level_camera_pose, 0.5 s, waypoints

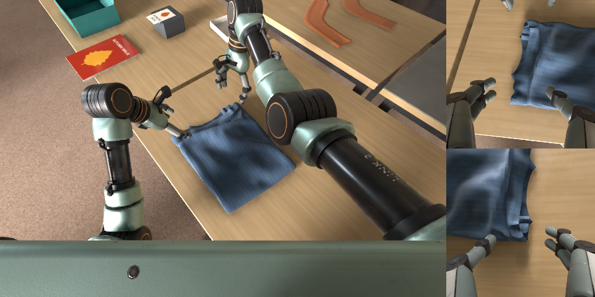R 31 512 507, -10 98 -15, -64 6 77, 81, tips 0 -50 145, 12 48 146, -12 48 146. L -137 511 376, 38 84 39, 66 5 -75, 82, tips 0 50 146, 12 -48 146, -12 -49 147. Base. Head 0 60. Camera 1395, 0 87 49, 100 0 0
R508628377490598485436506577081t500500500i500500500m500500500 L466628344538584539566505425082t500500500i500500500m500500500 B500500500 E500500

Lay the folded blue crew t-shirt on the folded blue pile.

R508628376490598485436505577082t500501500 L466628344537584539566506425082m500499500 B499499500
